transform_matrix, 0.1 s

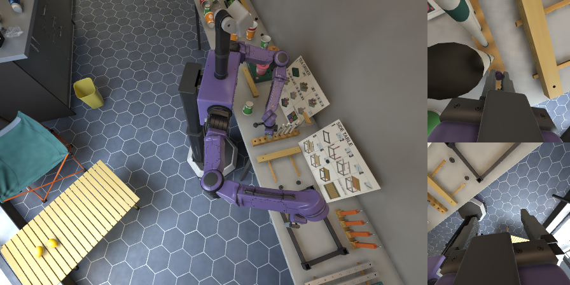R 412 -573 432, 0 0 -100, 0 -100 0, 94. L 413 -49 74, 31 -5 -95, -15 -99 0, 16. Base. Camera 131 -691 1264, -7 40 -91, 99 17 0
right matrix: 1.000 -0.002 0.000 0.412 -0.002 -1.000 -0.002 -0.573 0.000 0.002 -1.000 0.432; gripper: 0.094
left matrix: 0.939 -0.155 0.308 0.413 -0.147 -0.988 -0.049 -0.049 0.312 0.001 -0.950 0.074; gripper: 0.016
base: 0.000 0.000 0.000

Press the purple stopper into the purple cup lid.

right matrix: 1.000 -0.002 0.000 0.412 -0.002 -1.000 -0.002 -0.572 0.000 0.002 -1.000 0.432
left matrix: 0.939 -0.154 0.308 0.413 -0.146 -0.988 -0.048 -0.049 0.312 0.000 -0.950 0.130; gripper: 0.009
